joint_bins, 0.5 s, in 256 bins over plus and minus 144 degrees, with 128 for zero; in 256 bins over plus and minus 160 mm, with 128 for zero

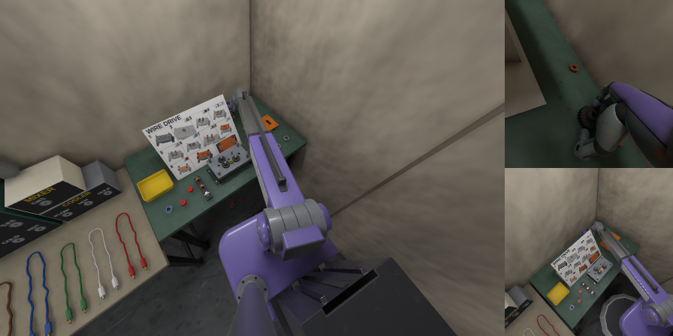R joints 15 78 313 34 -59 -67, 878 -118 -2, 0 0 -100, 78 63 0, 25, tips 16 17 106, 16 79 106, 6 36 86, -9 32 79, -18 32 70. Torso joints 713. Base. Camera 16 139 827, 45 -23 -86, -46 -89 0

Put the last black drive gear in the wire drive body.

128 128 128 128 128 128 35 129 136 126 130 120 128 128 128 128 128 128 128 128 128 128 128 128 128 128
